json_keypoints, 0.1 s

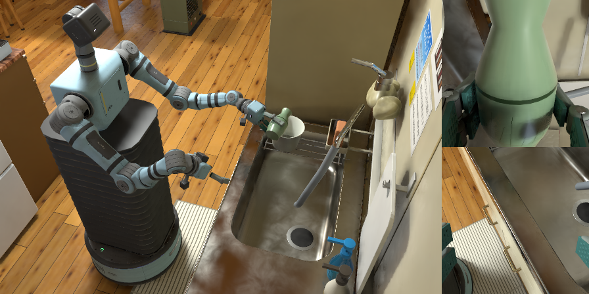R 542 -140 990, 33 61 -73, 88 -47 0, 120. L 708 152 983, 91 -39 -18, 11 -19 98, 65. Camera 880 -1049 2054, -23 68 -70, 95 31 -2
{"right": {"points": [502.6, -212.7, 1076.7, 480.1, -107.1, 989.4, 603.4, -173.0, 989.8]}, "left": {"points": [599.5, 198.2, 1004.3, 712.8, 143.9, 1024.9, 703.5, 159.9, 941.5]}}

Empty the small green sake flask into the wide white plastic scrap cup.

{"right": {"points": [502.2, -212.6, 1077.0, 479.6, -107.0, 989.6, 603.0, -172.9, 990.1]}, "left": {"points": [602.9, 196.1, 1008.3, 718.9, 150.1, 1024.4, 705.8, 153.3, 949.9]}}
